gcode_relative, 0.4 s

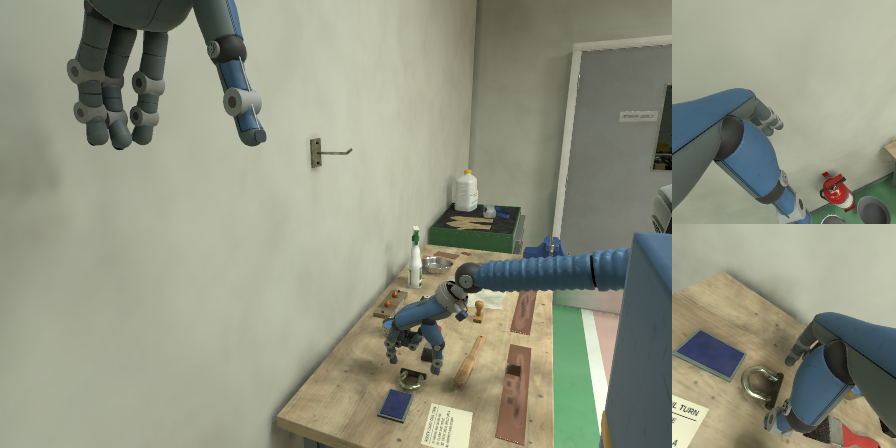R 505 -752 48, 0 0 -100, 100 0 0, 64, tips 26 13 198, 26 136 200, 11 70 120, -19 64 107. L 595 -88 756, 0 0 -100, -100 0 0, 154, tips 26 17 196, 37 -167 199, 7 -168 200, -22 -168 194. Camera 218 278 772, 44 -86 -27, -90 -44 -4

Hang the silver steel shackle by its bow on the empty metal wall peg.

T1 G91 G1 X0.0 Y-0.7 Z-8.2 A0.0 B0.0 C0.0 S56.8
T1 M100 (thumb) 0.4 2.3 0.0
T1 M100 (index) 0.5 -3.9 -1.0
T1 M100 (middle) -0.3 0.1 -0.1
T1 M100 (ring) 0.0 0.8 -0.2
